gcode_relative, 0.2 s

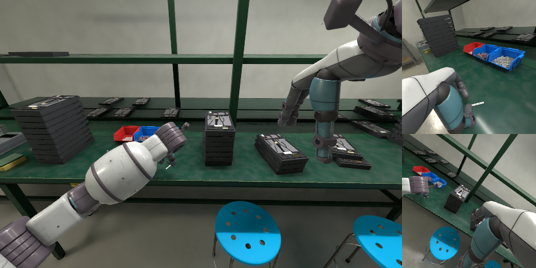R 568 -197 355, 0 0 -100, 100 0 0, 119, tips 21 -13 152, 30 130 154, 6 130 155. L 861 174 44, 31 -16 -94, -39 -92 3, 8, tips 24 -38 133, 26 -78 135, 8 -54 93. Camera 268 2 508, 88 2 -47, 2 -100 0

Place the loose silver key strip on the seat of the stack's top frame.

T1 G91 G1 X0.0 Y0.1 Z0.0
T2 G91 G1 X11.4 Y-1.1 Z-9.9 A0.0 B0.0 C0.5 S7.9
